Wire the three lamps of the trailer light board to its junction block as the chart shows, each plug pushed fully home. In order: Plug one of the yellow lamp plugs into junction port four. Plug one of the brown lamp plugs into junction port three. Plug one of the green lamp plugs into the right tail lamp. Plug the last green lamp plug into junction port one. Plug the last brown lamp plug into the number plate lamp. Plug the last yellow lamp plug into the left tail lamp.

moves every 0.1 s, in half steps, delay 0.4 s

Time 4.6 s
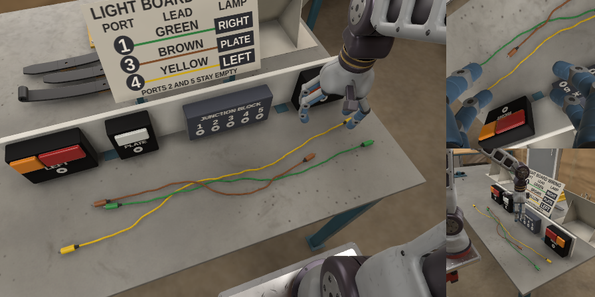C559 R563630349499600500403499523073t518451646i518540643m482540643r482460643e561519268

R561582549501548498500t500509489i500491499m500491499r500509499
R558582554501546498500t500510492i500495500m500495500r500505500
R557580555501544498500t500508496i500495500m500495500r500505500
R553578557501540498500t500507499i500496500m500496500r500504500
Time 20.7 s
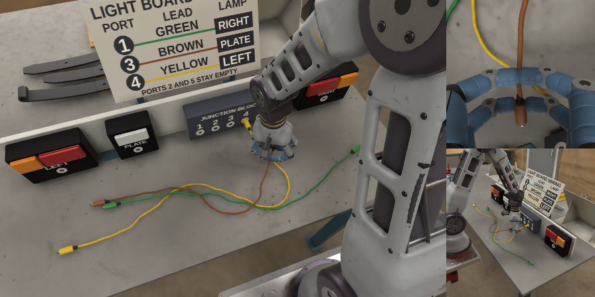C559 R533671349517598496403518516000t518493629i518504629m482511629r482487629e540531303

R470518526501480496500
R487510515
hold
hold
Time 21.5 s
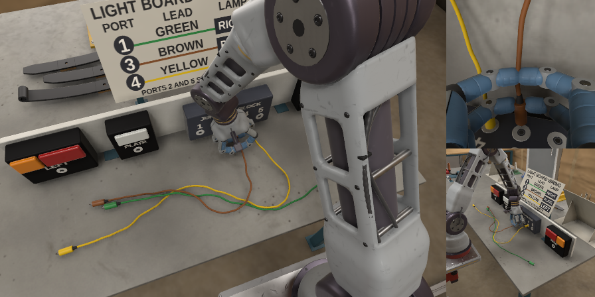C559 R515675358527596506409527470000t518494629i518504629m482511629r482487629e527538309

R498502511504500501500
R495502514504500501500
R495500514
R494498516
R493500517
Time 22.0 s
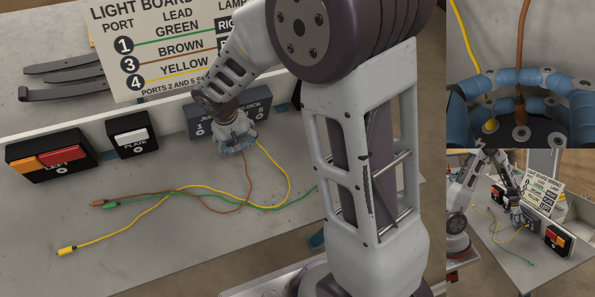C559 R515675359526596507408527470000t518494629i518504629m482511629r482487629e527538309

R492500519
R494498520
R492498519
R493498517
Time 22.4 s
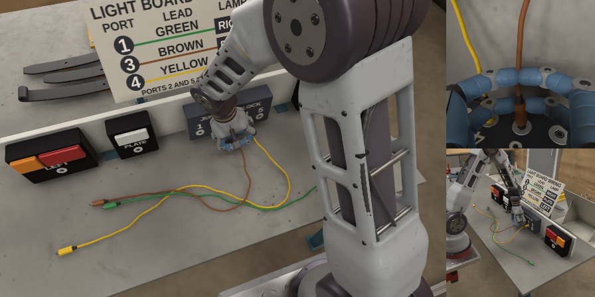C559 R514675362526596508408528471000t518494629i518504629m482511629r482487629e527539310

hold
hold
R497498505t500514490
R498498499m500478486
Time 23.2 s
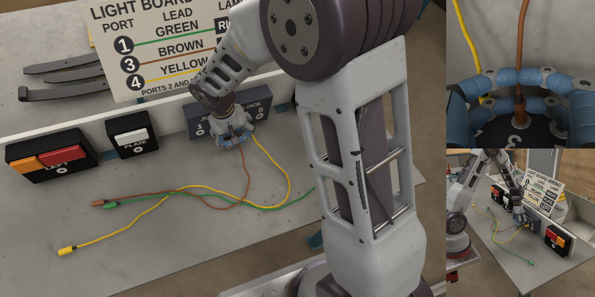C559 R513676364526596509408528471000t518494629i518504629m482511629r482487629e527539311

R501500498t500513490i500479484
R500500500t500508494i500486490m500485491r500517490
Rt500496499i500502498m500497498r500504497
Rt500488502i500513501m500507501r500495501
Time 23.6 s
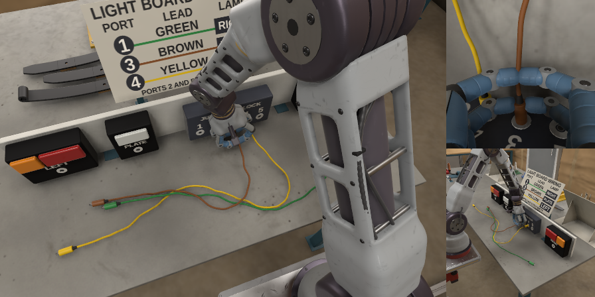C559 R513675364526596508408528471000t518494629i518504629m482511629r482487629e527539310

Rt500487501i500516501m500508501r500494501
Rt500489502i500514502m500508502r500494501
Rt500495500i500506501m500504501
Rt500500501r500499500
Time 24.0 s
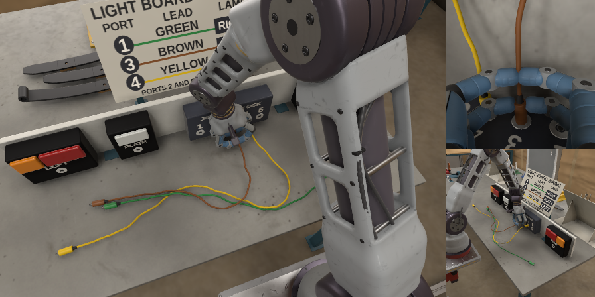C559 R513675364526596508408528471003t518489629i518508629m482513629r482485630e527539311

Rt500502500i500499500m500499500
Rr500501500
hold
hold
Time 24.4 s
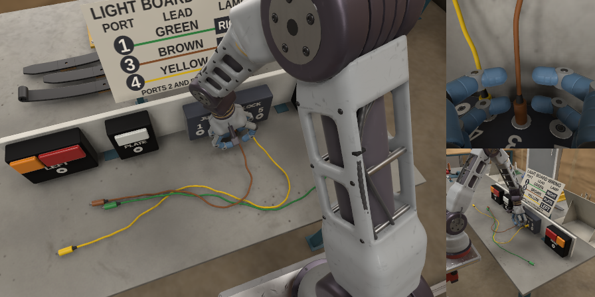C559 R513675364526596508408528471023t518480631i518520631m482520630r482480631e527539311

R511480495499502502500
R525462488499506502500
R560456483499518504500
R592468482500532507500
R618482483499544512500
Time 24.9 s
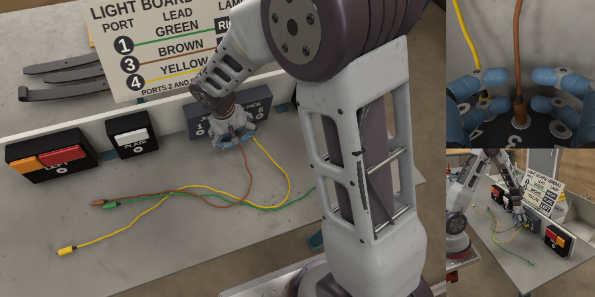C559 R514674363526596508408527471022t518481631i518519630m482519630r482481630e528538310

R627496484499552512500
R633504486501560513500
R632510487503564514500
R632514490504564512500
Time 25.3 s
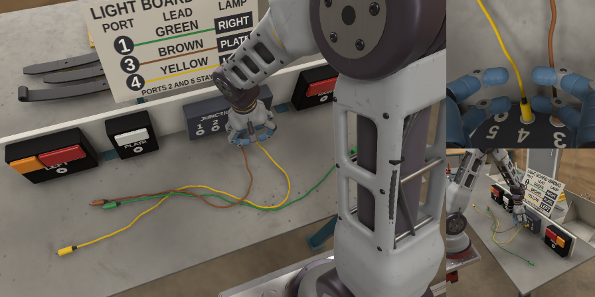C559 R534667359521598502402521495022t518481631i518519630m482519631r482481630e540532304

R632516490505564513500
R634518491507562512500
R634522494508558510500
R626524496507550507500
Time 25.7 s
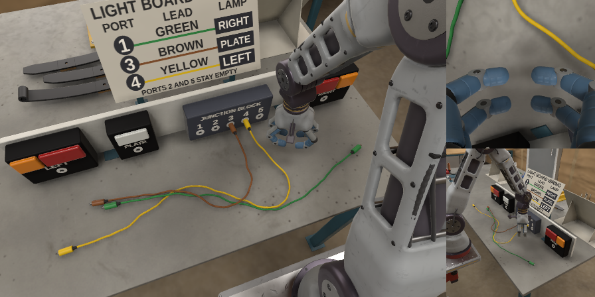C559 R557669357512599497406512533022t518481631i518519630m482519631r482481630e555530304

R612524496507540504500
R582528497506526502500
R552528499503514499500
R523518498501506498500
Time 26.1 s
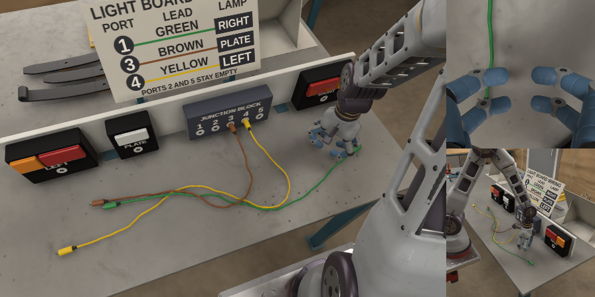C559 R584674355502600499427502568022t518481631i518519630m482519631r482481630e571531306

R507506500
R501500498
hold
R500502500
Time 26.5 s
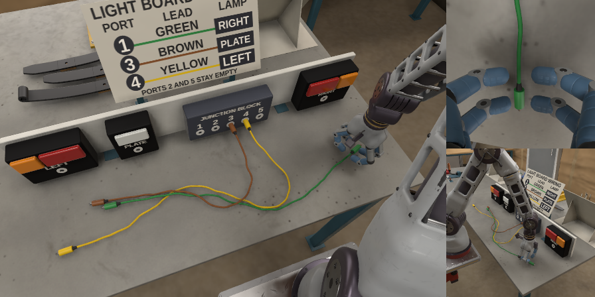C559 R597679355501600501437499578022t518481631i518519630m482519631r482481630e579534309

R497508501
R496516499
R497522498
R500524500500502500500
R500520500
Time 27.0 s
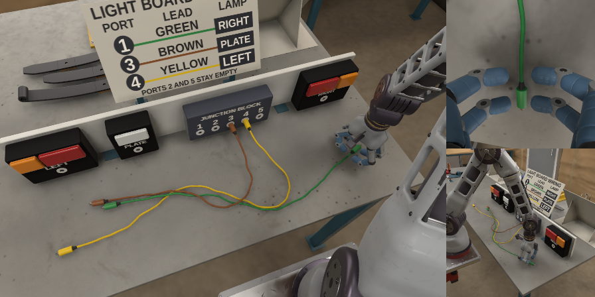C559 R597679354501600501437500578022t518481631i518519630m482519631r482481630e579534310

R500516500
hold
hold
hold
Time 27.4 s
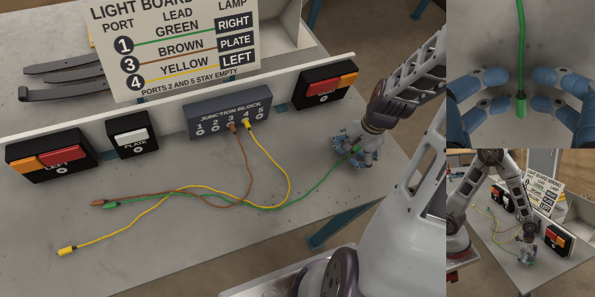C559 R596683354501600501438500578022t518481631i518519630m482519631r482481630e581537313

Rt500501500i500499500m500498500r500502500
Rt500504500i500495500m500495500r500505500
hold
Rt500504500m500495500r500505500
Rt500503500i500496500m500495500r500505500
Ri500496501m500499500r500501500
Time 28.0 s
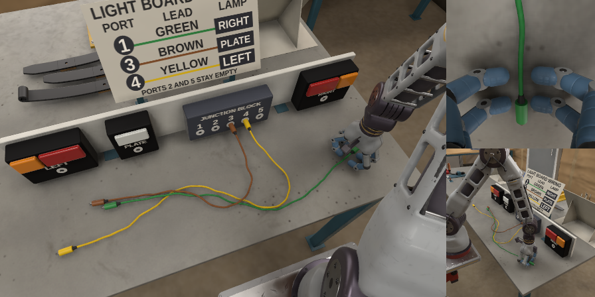C559 R596685354501600501438500578019t518482630i518518630m482517631r482483630e581537314

Rt500503501i500496501r500499500
Rt500503500i500495500m500501499
Rt500504500i500495500
Rt500504500i500495500
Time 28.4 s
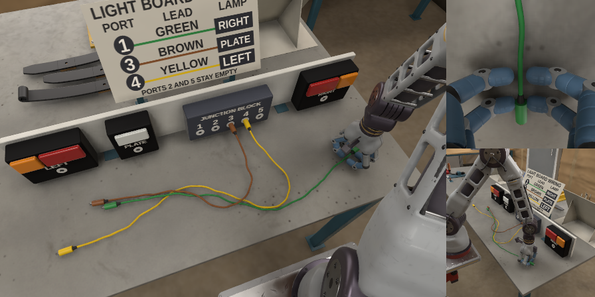C559 R596684354501600501438500578009t518487630i518512631m482514631r482486631e581537314

Rt500504500i500495500
Rt500504500i500495500
Rt500500499i500498499m500499500r500502499
Rt500506495i500489493m500490495r500511494
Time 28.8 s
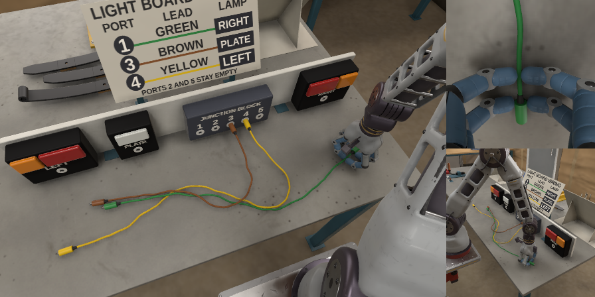C559 R596684354501600501438500578002t518490631i518508631m482515630r482485631e581537314

Rt500512491i500481486m500481489r500519488
Rt500516489i500476482m500477485r500523485
Ri500477483
hold
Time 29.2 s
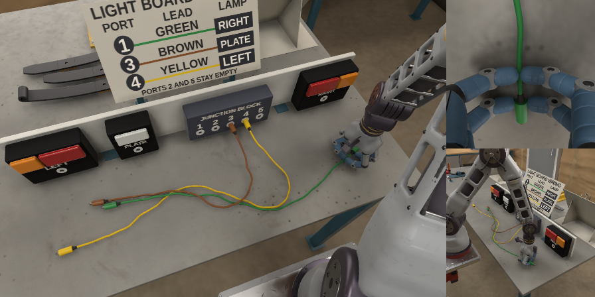C559 R596684354501600501438500578001t518491631i518507631m482514630r482486630e581537314

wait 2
R498488506500492500500
R494474516500484500500
R491470528500468500500
R490474537500456500500
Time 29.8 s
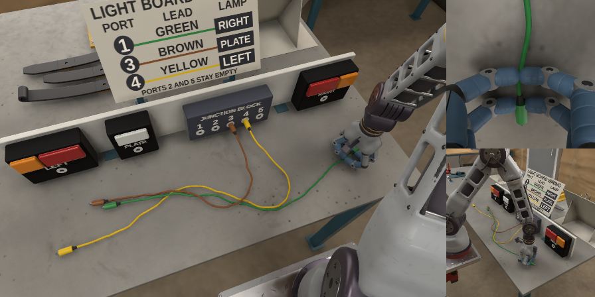C559 R596685354501600501438500578000t519492630i518506630m482512629r482488629e581537314

R489480545500444500500
R488482547500438500500
R488486547500436500500
R489486545500434500500
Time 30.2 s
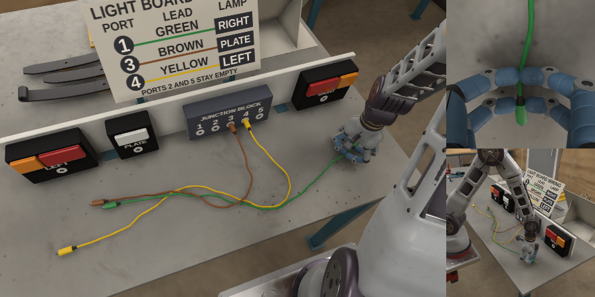C559 R595680358501600501426500567000t519492630i518506630m482512629r482488629e578536312

R486488549500434500500
R485490550500436500500
R484490549502442501500
R483492547502450501500
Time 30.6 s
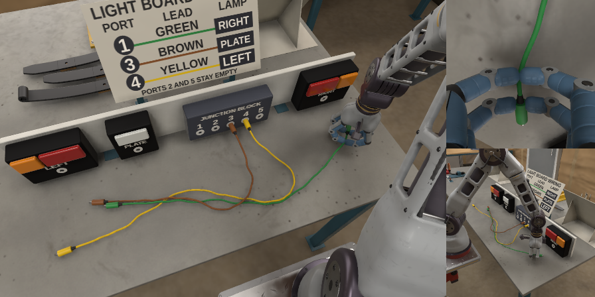C559 R593676368501600502404500529000t519492630i518506630m482512629r482488629e577537314

R485500540500462500500
R489508534500474500500
R495508518
R498504506502496501500
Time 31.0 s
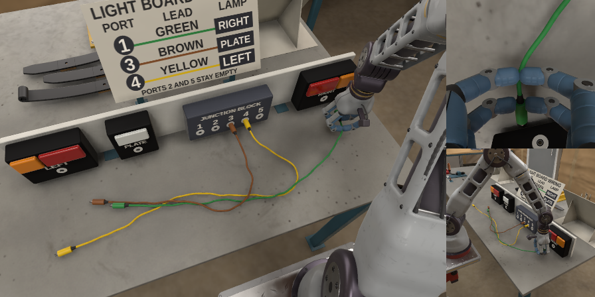C559 R589674378499600502401500486000t519492630i518506630m482512629r482488629e575539318

hold
hold
hold
R499500504
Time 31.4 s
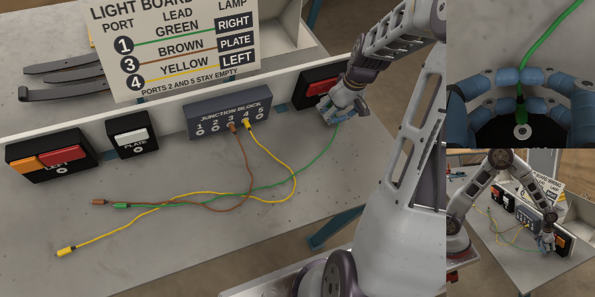C559 R588675383499600502405500470000t519492630i518506630m482512629r482488629e574541321

R499500512503500499500
R497502515
R495502514
R494500516
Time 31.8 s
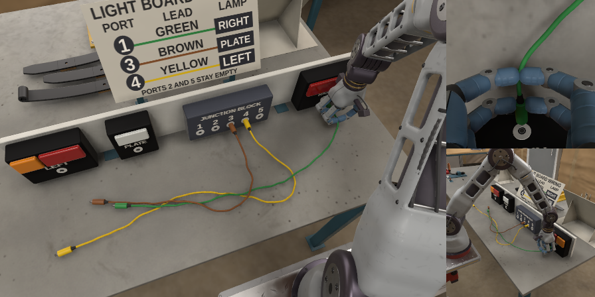C559 R587675384499600502405500470000t519492630i518506630m482512629r482488629e574541321

R493498517
R494500520
R494500520
R494498520
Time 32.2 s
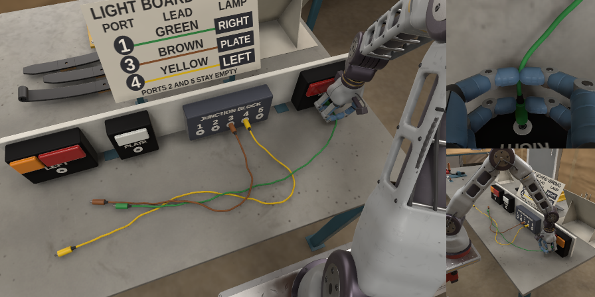C559 R587675387499600503405500470000t519492630i518506630m482512629r482488629e574542323

R493498517
hold
hold
R500500507
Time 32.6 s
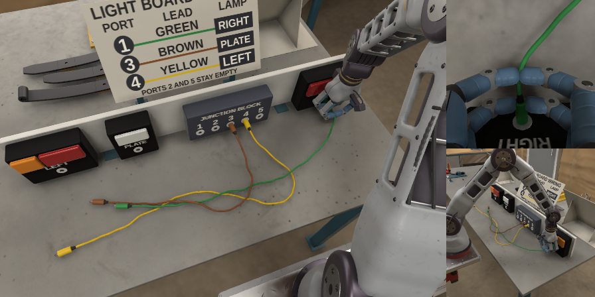C559 R586676389499600503405500470000t519492630i518506630m482512629r482488629e574543324

R502500501
R501500498
R501500498
R501500498
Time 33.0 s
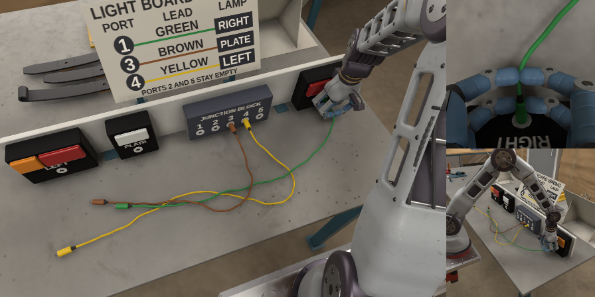C559 R586676389499600503404500470000t519492630i518506630m482511629r482487629e574543324

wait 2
R500500500t500513491i500480486m500481489r500520488
Rt500504495i500492493m500491495r500510494
Rt500493499i500507499m500503500r500498500
Rt500489501i500512501m500507502r500494502
Rt500489502i500514502m500508502r500493502
Rm500507502r500493502
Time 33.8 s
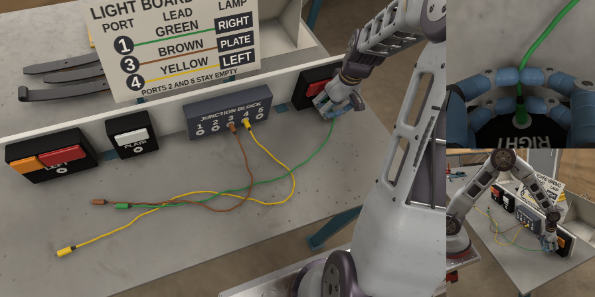C559 R586675389499600503405500470000t519492630i518507630m482512629r482487629e574543324

Rt500498500i500504500m500503500r500497500
R498498499i500500499m500500499r500500499
R491482492t500501500i500499500m500499500
R477466480r500501500
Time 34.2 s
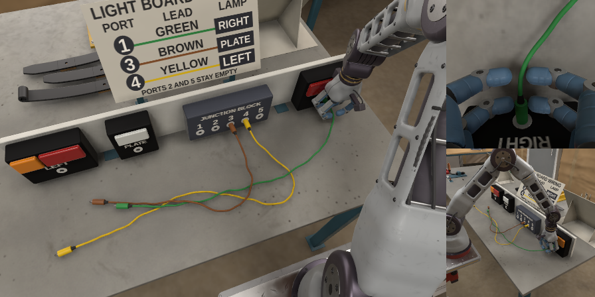C559 R586675388499600503405500470021t519481631i518518631m482518631r482482631e574543324

R446462461500494500500
R419470445498486499500
R397478435498478499500
R388486434498474499500
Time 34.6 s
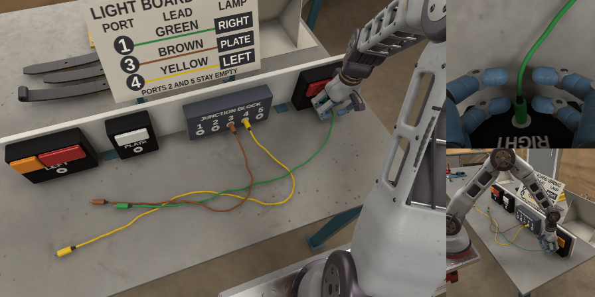C559 R584672387499600504405500470023t519481631i518519631m482520631r482481630e572541321

R383494433500470500500
R381498434500468500500
R381502434497466501500
R379504436497464501500
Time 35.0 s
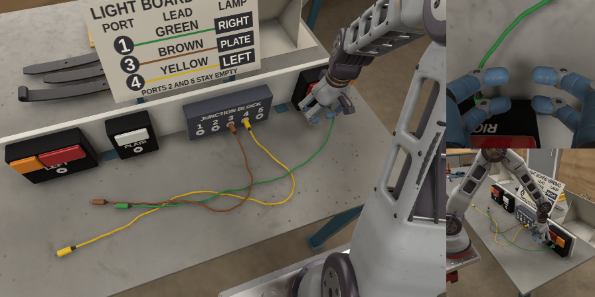C559 R568667376500600503408501460022t519481631i518519631m482519631r482481631e562533311

R381506437500464500500
R381506437500462500500
R380506438498460499500
R378506437497460501500
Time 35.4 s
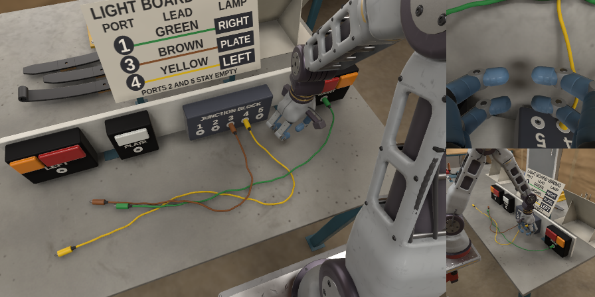C559 R543667363500600502420502440022t519481631i518519631m482519631r482481631e551530303

R375508438499462502500
R375510438500462500500
R375510438500462500500
R375508438500462500500
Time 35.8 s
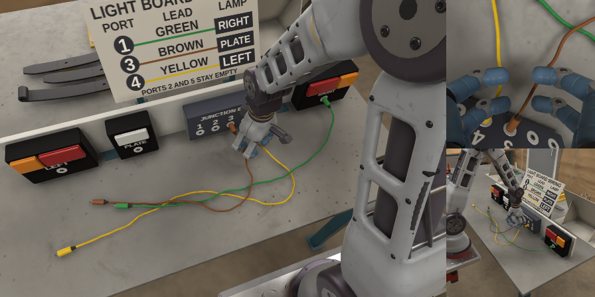C559 R518668350501600503440503420022t519481631i518519631m482519631r482481631e540529298

R375508438499464502500
R373510441499466502500
R373514441500470500500
R376516441500472500500
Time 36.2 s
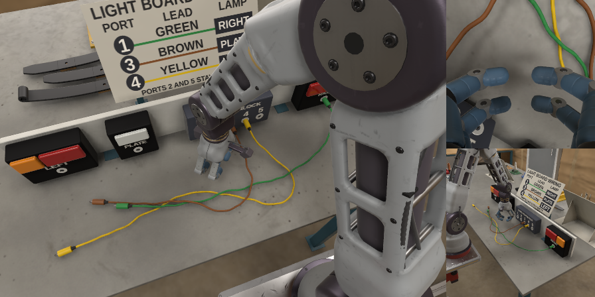C559 R493670337501600503463503407022t519481631i518519631m482519631r482481631e527531293

R387518443500474500500
R398518451499480502500
R422522462499488502500
R449522475499494502500
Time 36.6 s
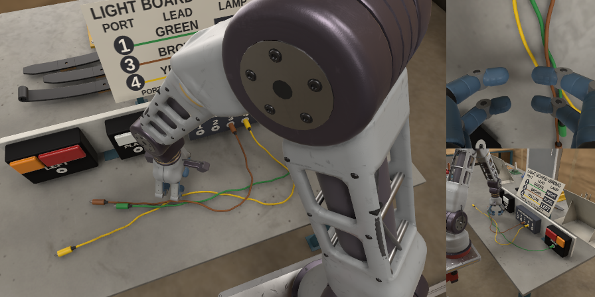C559 R467672324501600504486504401022t519481631i518519631m482519631r482481631e512536289

R475514488
R491504496
hold
hold
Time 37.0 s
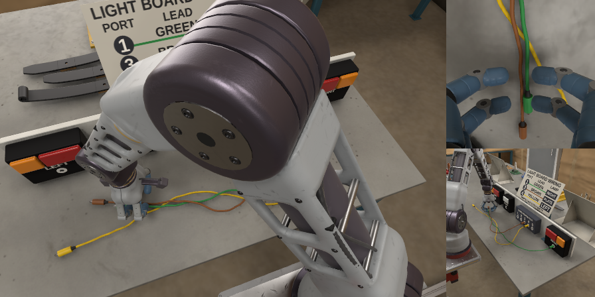C559 R448677315501600504499504400022t519481631i518519631m482519631r482481631e501541286

R499510502500498500500
R499518502
R499524502500498500500
R501522503
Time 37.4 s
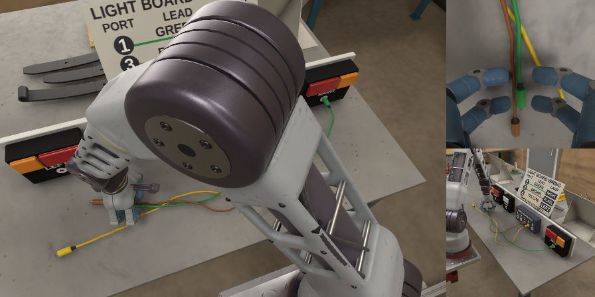C559 R446678314500600503499503400022t519481631i518519631m482519631r482481631e500542286

R499520502
R500516500
R500508500
hold
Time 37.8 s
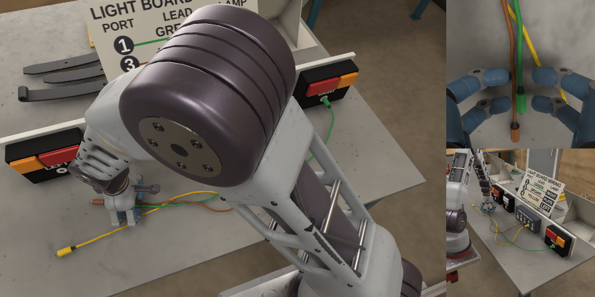C559 R446681314500600503500503400022t519481631i518519631m482519631r482481631e498544287

hold
hold
Rt500503500i500497501m500496500r500504500
Rt500505500i500496501m500495500r500505500
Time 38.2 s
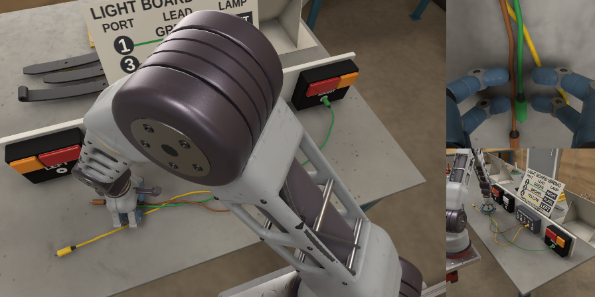C559 R446684315500600503500503400022t519481631i518519630m482519631r482481631e497545288

Ri500495501m500495500r500505500
Rt500503500i500495500m500495500r500505500
Rt500503500i500495500m500495500r500505500
Rt500503500i500495501m500500499r500506500
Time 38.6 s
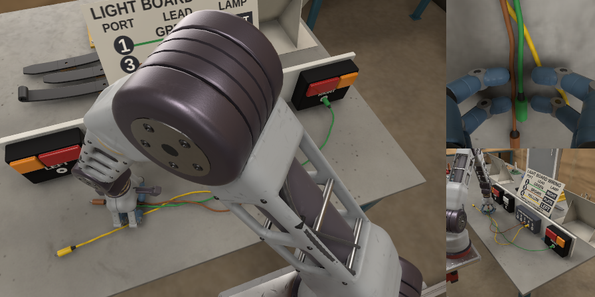C559 R446684315500600503500503400018t519483631i518518630m482517631r482483631e497545288

Rt500503500i500496501r500504499
Rt500504500i500495500r500501498
R500504500t500504500i500495500m500499500
Rt500504500i500495500m500499500
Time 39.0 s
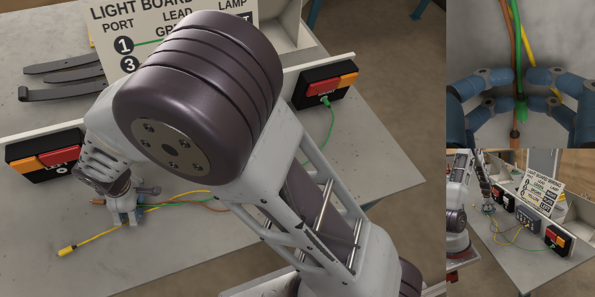C559 R446684315500600503500503400008t519488631i518512630m482515631r482487632e497545288

Rt500504500i500500501
Rt500502500i500501500
Rt500505496i500491495m500490495r500510495
Rt500510491i500482488m500482489r500518489
